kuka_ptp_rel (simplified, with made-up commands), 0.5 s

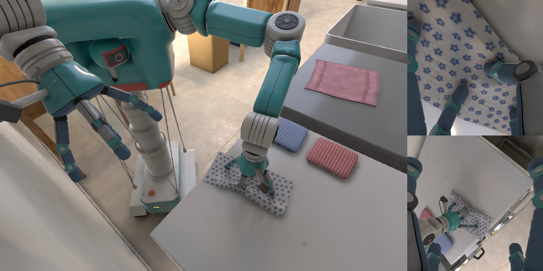R joints 107 7 -56 49 79 -73 -149, 557 165 328, 40 45 -80, -70 -42 -58, 126, tips 0 -73 123, 73 0 123, 0 73 124, -73 0 123. L joints 59 73 -70 91 -92 73 -11, 473 419 12, 2 -2 -100, 74 -67 2, 28, tips 0 22 123, 74 0 123, 0 -19 122, -73 0 123. Torso joints 451. Camera 768 296 572, -65 1 -76, 8 100 -6

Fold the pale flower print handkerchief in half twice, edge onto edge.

L: PTP_REL {A1 -0.31, A2 0.65, A3 -0.06, A4 3.06, A5 -0.73, A6 -0.19, A7 2.51}
L: GRIP(32.5)
